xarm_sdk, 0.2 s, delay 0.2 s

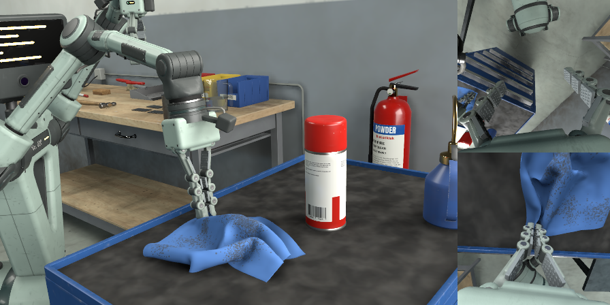R 550 -443 21, 10 -14 -99, -79 -61 0, 2. L 406 -36 245, 0 0 -100, 0 100 0, 116. Camera 576 -1196 331, 3 96 -27, 100 -4 -6
right.set_servo_cartesian([549.6, -442.9, 21.1, 179.7, -9.9, -52.4])
right.set_gripper_position(17)
left.set_servo_cartesian([405.6, -35.9, 244.5, -179.9, 0.0, -180.0])
left.set_gripper_position(850)

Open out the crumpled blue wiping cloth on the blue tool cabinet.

right.set_servo_cartesian([549.6, -442.9, 20.9, 179.7, -9.8, -52.4])
right.set_gripper_position(304)
